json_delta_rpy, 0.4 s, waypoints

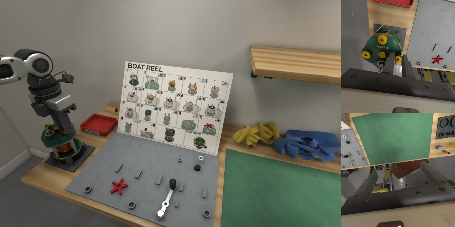R 370 -330 362, 0 0 -100, 0 -100 0, 110. L 440 434 138, 0 0 -100, -17 -99 0, 19. Base. Head 13 36. Camera 125 20 481, 79 18 -58, 23 -97 0

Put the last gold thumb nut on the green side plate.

{"right": {"position": {"x": 0.3, "y": 0.2, "z": 0.4}}, "left": {"position": {"x": -1.2, "y": -2.3, "z": -1.1}, "rotation": {"roll": 0.0, "pitch": 0.0, "yaw": -51.6}, "grip": 0.00}, "base": {"forward": 0.4, "left": -0.1, "turn_left": 0.0}}
